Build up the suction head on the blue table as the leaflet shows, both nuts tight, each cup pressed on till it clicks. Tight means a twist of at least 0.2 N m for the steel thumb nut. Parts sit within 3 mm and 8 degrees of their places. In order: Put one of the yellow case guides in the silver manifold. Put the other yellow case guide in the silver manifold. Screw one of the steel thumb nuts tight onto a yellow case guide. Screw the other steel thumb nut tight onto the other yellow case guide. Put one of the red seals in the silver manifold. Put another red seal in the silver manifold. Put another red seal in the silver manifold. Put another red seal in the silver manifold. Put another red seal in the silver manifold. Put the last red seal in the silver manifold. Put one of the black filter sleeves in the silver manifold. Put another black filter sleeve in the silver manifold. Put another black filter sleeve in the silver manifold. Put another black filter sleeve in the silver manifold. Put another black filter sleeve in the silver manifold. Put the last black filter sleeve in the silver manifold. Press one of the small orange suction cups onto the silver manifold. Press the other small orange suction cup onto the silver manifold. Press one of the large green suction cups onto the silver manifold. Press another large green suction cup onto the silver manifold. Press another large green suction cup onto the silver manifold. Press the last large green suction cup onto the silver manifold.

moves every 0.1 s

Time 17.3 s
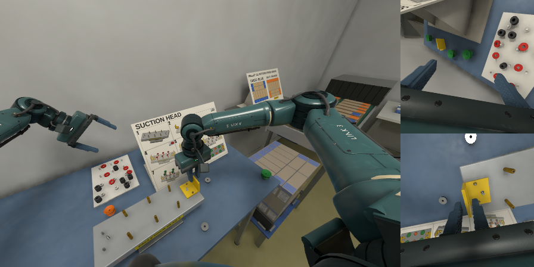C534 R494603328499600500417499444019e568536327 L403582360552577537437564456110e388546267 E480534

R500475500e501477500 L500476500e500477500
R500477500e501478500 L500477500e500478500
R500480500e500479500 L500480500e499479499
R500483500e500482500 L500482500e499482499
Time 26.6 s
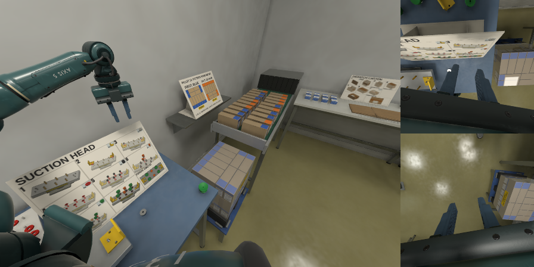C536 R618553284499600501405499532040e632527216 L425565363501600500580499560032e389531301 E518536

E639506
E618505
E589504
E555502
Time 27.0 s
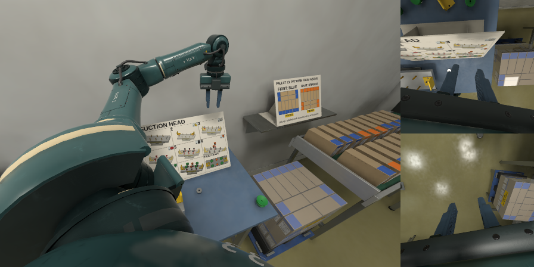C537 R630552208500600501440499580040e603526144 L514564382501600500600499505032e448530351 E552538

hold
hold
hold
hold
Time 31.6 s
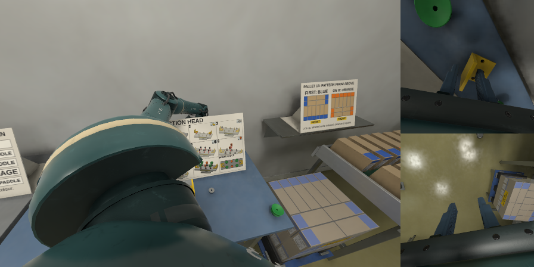C538 R626552190500600501451499587040e590526131 L501640415500600500560499580032e467552357 E560538

L500500500500500500468
hold
hold
hold
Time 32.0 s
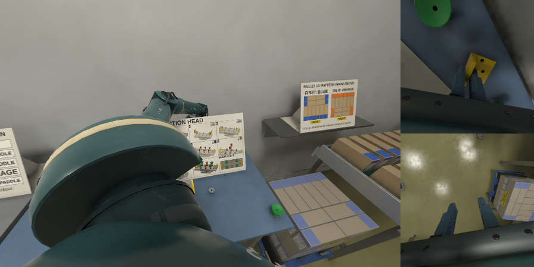C538 R626552190500600501451499587040e590526131 L501640415501600500560499580006e467552357 E560538

hold
hold
hold
hold
L500491500
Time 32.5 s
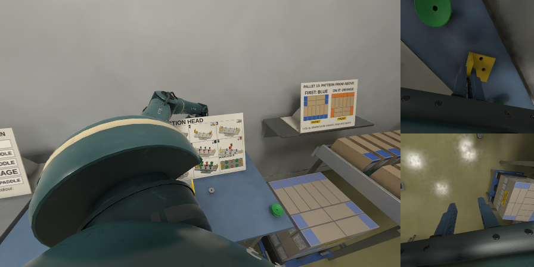C538 R626552190500600501451499587040e590526131 L501640415500600500560499580005e467552357 E560538

L500479500
L499465500
L499455500
L500449500
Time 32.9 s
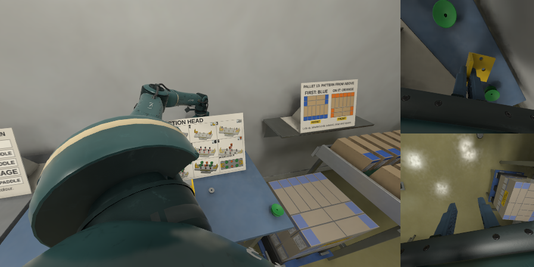C538 R626552190500600501451499587040e590526131 L500623415501600501560499580005e461546356 E560538

L501447500
L500446500
L500447499
L501447498
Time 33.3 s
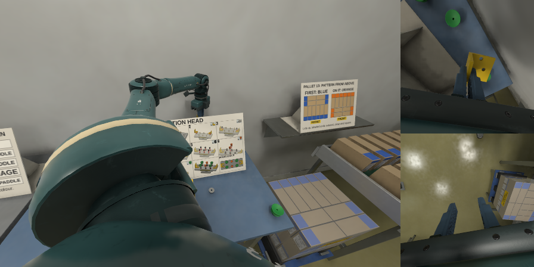C538 R626552190500600501451499587040e590526131 L500600415501600501560499580005e455540355 E560538

L501447498
L502446496
L503446494e502487499
L504448490500501500500e503485500
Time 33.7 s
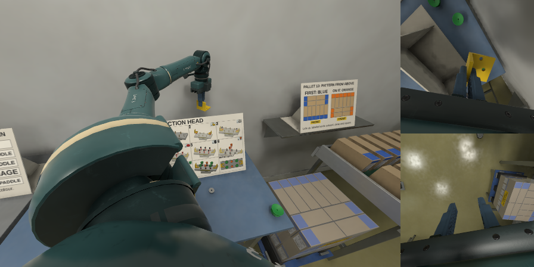C538 R626552190500600501451499587040e590526131 L501576412501600501560499580005e455536355 E560538

L507451484500502500500
L511460472500507500500
L515470462499514500500
L516482455499517500500
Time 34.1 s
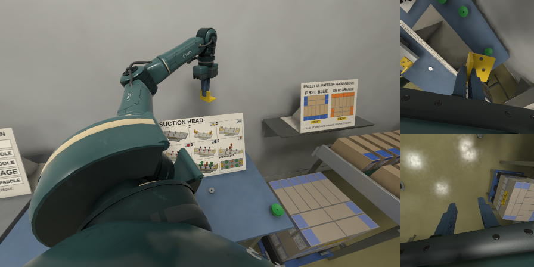C538 R626552190500600501451499587040e590526131 L506559399501600501571499570005e453532354 E560538

L518492452499518500500
L519498452499519500500
L520502452499519500500
L520506451499519500500
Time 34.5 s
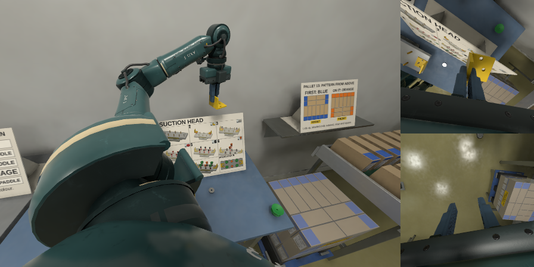C538 R626552190500600501451499587040e590526131 L514558381501600501586499551005e450534353 E560538

L520509451499519500500
L520510451499519500500
L521510450499519500500
L521511450499519500500
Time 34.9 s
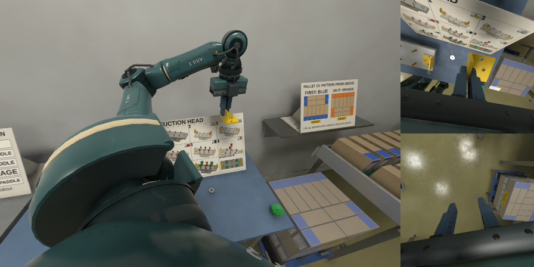C538 R626552190500600501451499587040e590526131 L523562357500600501598499521005e452534354 E560538

L521512451499519500500e514493504
L521513451498518500500e517490504
L521515450498518499500e523492504
L521516451499519499500
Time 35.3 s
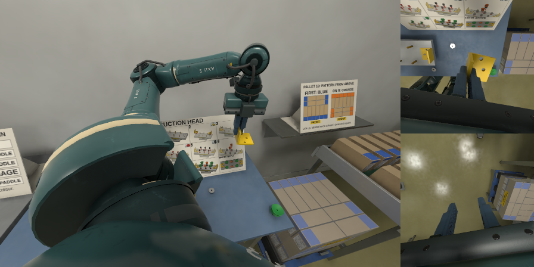C538 R626553190500600501451499587040e590526131 L531568338501600501600499497005e461531356 E560538

L521517452499519500500
L520518453499518500500
L518518455499517500500
L514515463499514500500
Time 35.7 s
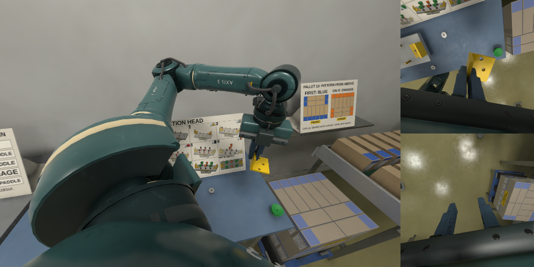C538 R626553190500600501451499587040e590526131 L540575318500600501595500470005e476529357 E560538

L510511474499510500500e522496499
L505506486499505499500
hold
hold
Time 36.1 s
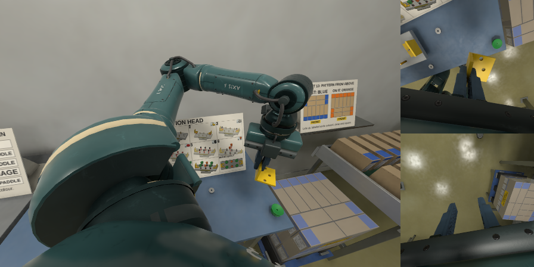C538 R626552190500600501451499587040e590526131 L542578311501600500592499461005e483527356 E560538

hold
hold
R500505500e500504500 L500504500e501504500
R500512500e500512500 L500512500e501512500
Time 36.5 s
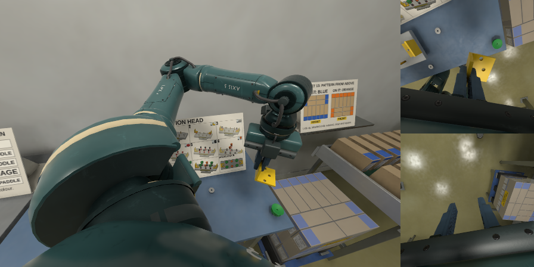C538 R626553190500600501451499587040e590527131 L542578311501600500592499461005e483528357 E560538

R500519500e500518500 L500520500e501518500
R500523500e499520499 L500523500e501520500
R500521500e499519499 L500521500e500519500
R500520499e500520500 L500520500e500519500
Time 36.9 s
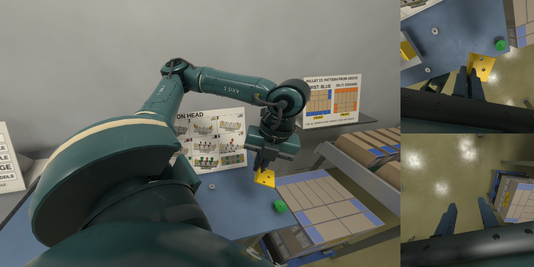C538 R626554190500600501451499587040e590526130 L542580311501600500592499461005e483527357 E560538

R500519500e500519500 L500518500e500519500
R500519500e500518500 L500518500e501519500
R500515500e500516500 L500515500e500516500
R500515500e500516500 L500515500e500515500
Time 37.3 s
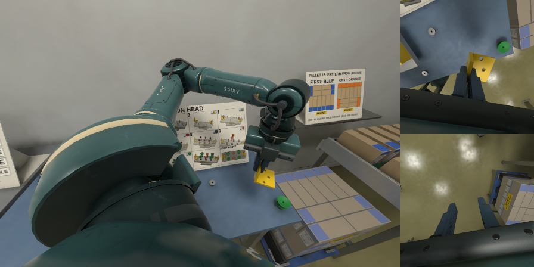C538 R626554190500600501451499587040e590526130 L542580311501600500592499461005e483528357 E560538

R500515500e500516500 L500515500e500515500
R500512500e500515501 L500512500e500514499
Re500510501 Le500509499
hold
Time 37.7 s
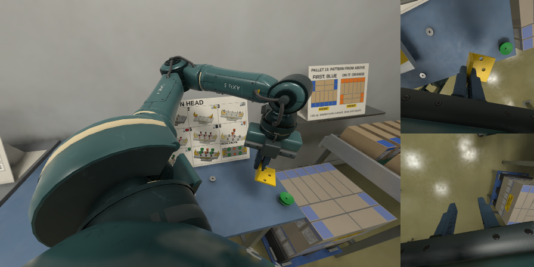C538 R626552190500600501451499587040e590526131 L542577311501600500592499461005e483527356 E560538

R500500500
L500501500
hold
B498501502
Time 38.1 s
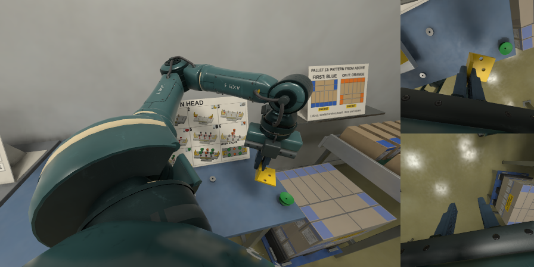C538 R626552190500600501451499587040e590526131 L542578311501600500592499461005e483527356 E560538

B491503511
B477508527
B463513543
B453516554
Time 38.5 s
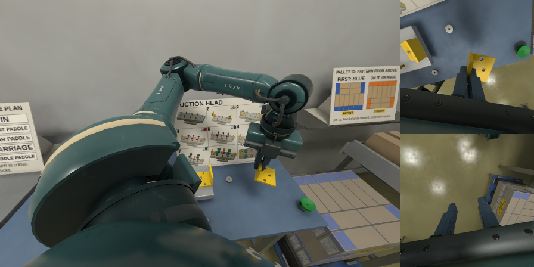C538 R626553190500600501451499587040e591526129 L542578311501600500592499461005e488527357 E560538

B448517560
B448516560
B455514552
B466511540
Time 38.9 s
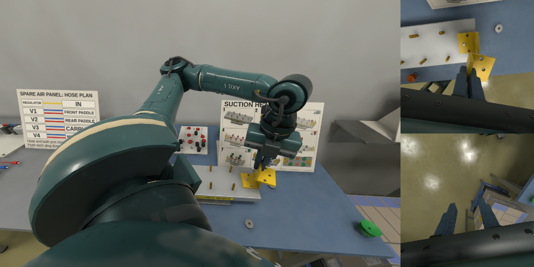C538 R626552190500600501451499587040e591526130 L542578311502600500592498461005e487527357 E560538

L502500500500501501500 B481507523
B493503510
L503501500500500501500 B496505508
B492512516
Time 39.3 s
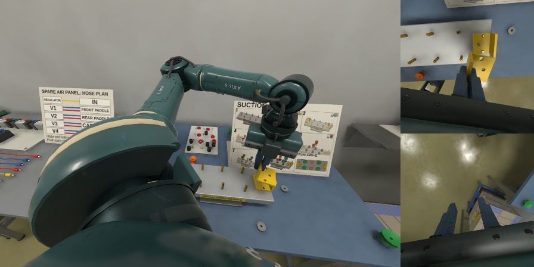C538 R625553190500600501451499587040e589526130 L542578311500600500592500461005e483527357 E560538

B485519527
B480525536
B476529542
B474532545
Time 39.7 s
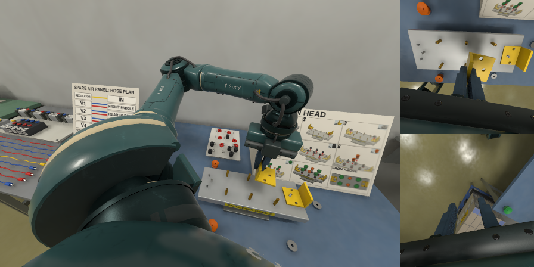C538 R626552190500600501451499587040e590526128 L542578311500600500592499461005e487527356 E560538

B473532545
B474530544
B477527540
B482522533
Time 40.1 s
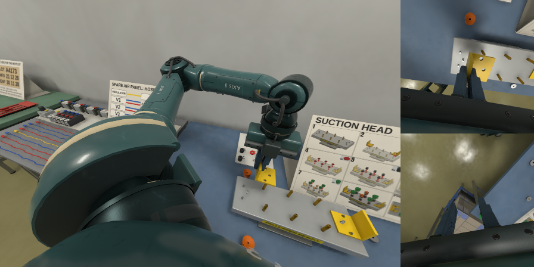C538 R626552190500600501451499587040e591526129 L542578311501600499592499461005e486527356 E560538

B487517524
B492510515
hold
hold
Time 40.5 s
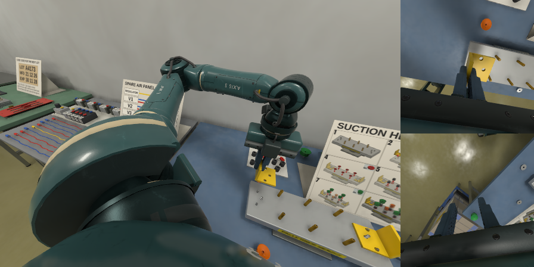C538 R626552190500600501451499587040e590526131 L542578311501600499592499461005e483527356 E560538

hold
hold
hold
hold
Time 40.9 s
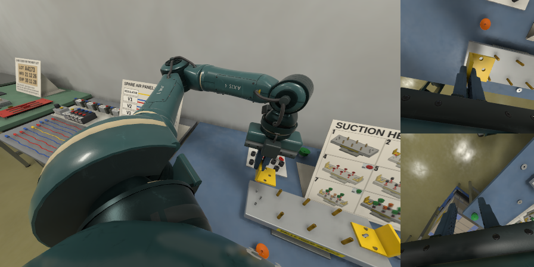C538 R626552190500600501451499587040e590526131 L542578311501600500592499461005e483527356 E560538

hold
E496501
E477505
E446510
E412516
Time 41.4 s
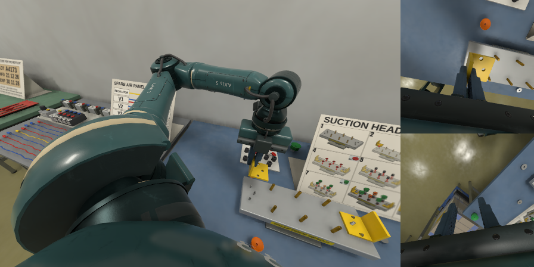C538 R627552197500600501447499585040e595526136 L538578313501600500594499465005e476527355 E557539

E387520
E377522
E385520
E409516
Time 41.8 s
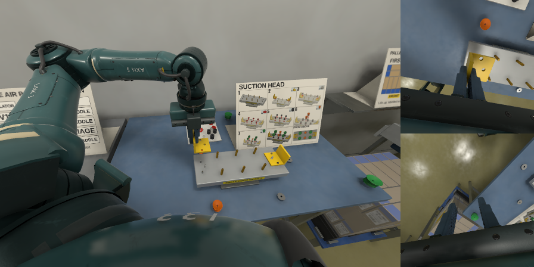C544 R625550268499600501411499545040e629524199 L489575322501600500598499518005e414525327 E526544

E444510
hold
hold
hold
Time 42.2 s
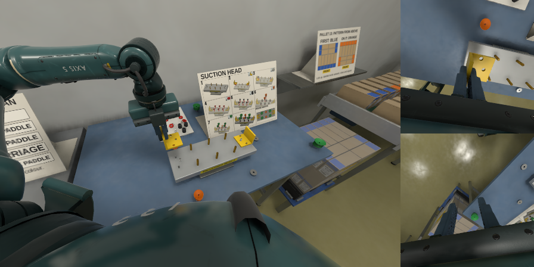C546 R616549291499600501404499528040e632523224 L472575319501600500593499537005e397524309 E515546

hold
hold
hold
L503511493
L505523486
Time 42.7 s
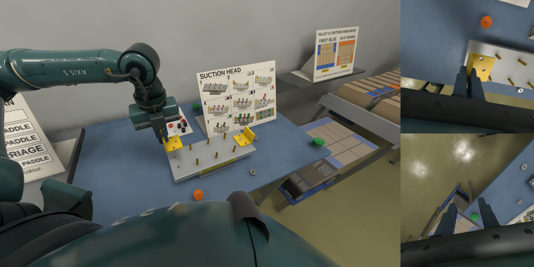C546 R615549292499600501404499527040e632523225 L472577318501600500593499537005e397525309 E515546

L505531486
L503533490
L502526494
L501515498
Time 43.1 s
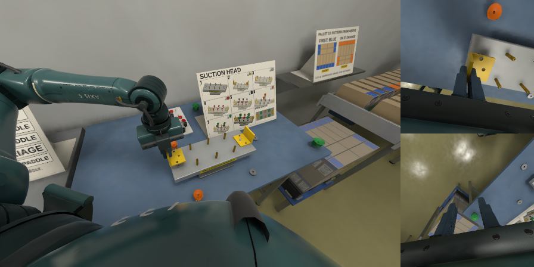C546 R615549292499600501404499527040e632523225 L473590313501600500593499537005e399530311 E515546

L500506500
hold
hold
L500500500
L500502500
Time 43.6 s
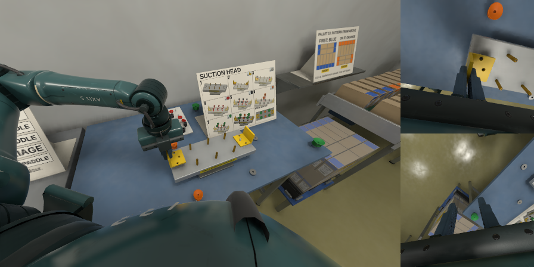C546 R615549292499600501404499527040e632523225 L473591313501600500593499537005e399531311 E515546

L500504500
L500505500
L501505500
L500505500
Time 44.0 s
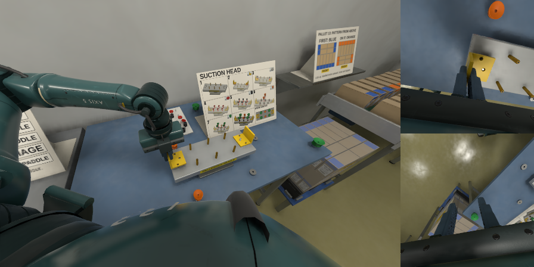C546 R615549292499600501404499527040e632523225 L473594313501600500593499537005e399532311 E515546

L500506500
L500506500
L500505500
L500505500
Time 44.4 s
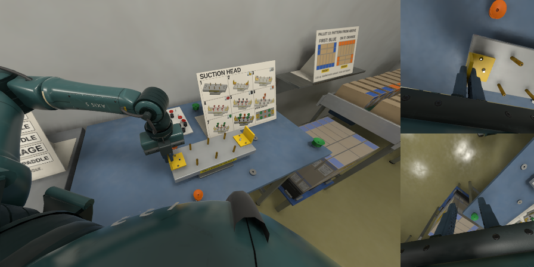C546 R615549292499600501404499527040e632523225 L473596313501600500593499537005e399533312 E515546

L500504500
L500503500
hold
hold
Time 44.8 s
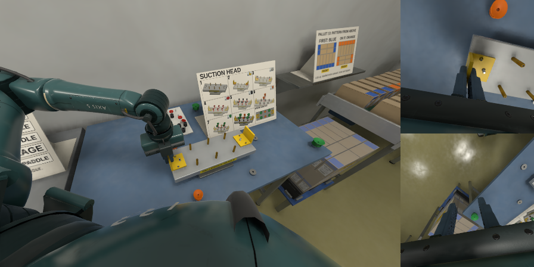C546 R615549292499600501404499527040e632523225 L473597313501600500593499537005e399534312 E515546

L500501500500500500514
hold
hold
hold
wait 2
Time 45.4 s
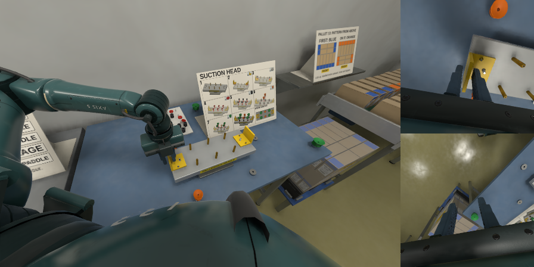C546 R615549292499600501404499527040e632523225 L473597313501600500593499537019e399534312 E515546

L500490500
L500478500e499487498
L502469500
L506465500
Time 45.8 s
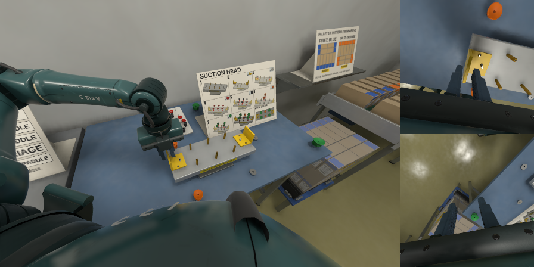C546 R615549292499600501404499527040e632523225 L473591313501600500593499537019e399529311 E515546

L522472500
L538484501499501500521
L548496501499502500500
L552505500e554494523
